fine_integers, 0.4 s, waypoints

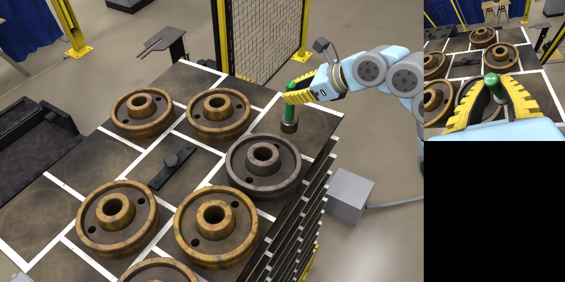R 798 -328 1385, 80 5 -60, 12 -99 8, 19. Camera 499 306 1969, 46 -50 -73, -80 -59 -11
79791,-32802,138482,27836,2286,13993,1898

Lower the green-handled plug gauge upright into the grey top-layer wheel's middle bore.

82438,-22359,137631,27729,4224,14243,631
